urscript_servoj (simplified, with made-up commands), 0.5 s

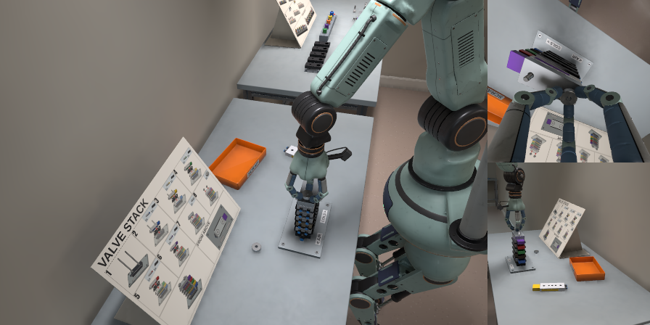R joints -34 8 128 -6 39 -50, 286 198 182, -1 0 -100, 3 100 0, 22, tips 0 -19 146, 16 9 146, -16 9 145. Torso joints 282. Base. Camera 208 827 887, 27 -68 -68, -95 -31 -6
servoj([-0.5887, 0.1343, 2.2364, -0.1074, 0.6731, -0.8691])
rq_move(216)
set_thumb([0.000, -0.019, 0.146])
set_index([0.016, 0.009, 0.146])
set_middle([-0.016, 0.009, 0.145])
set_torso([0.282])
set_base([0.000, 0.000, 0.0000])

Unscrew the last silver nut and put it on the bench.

servoj([-0.5894, 0.1338, 2.2338, -0.1092, 0.6788, -2.0380])
rq_move(242)
set_thumb([0.000, -0.006, 0.140])
set_index([0.001, -0.002, 0.137])
set_middle([-0.001, 0.001, 0.137])
